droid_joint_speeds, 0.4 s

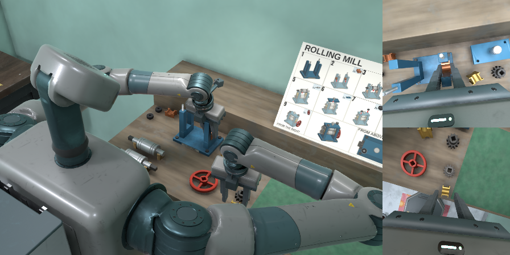R joints 77 45 -83 140 -108 95 84, 449 -176 79, 17 3 -98, 16 -99 0, 51. L joints 76 21 -79 97 -122 91 73, 687 52 67, 33 0 -95, 0 -100 0, 27. Torso joints 704. Base. Camera -285 -490 1008, 65 42 -64, 55 -84 1

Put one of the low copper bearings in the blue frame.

[0.00, 0.00, 0.00, 0.00, 0.00, 0.00, 0.00, 0.61, 0.00, 0.00, 0.00, -0.01, 0.00, -0.01, -0.01, 1.00, 0.000, 0.000, 0.000, 0.000]
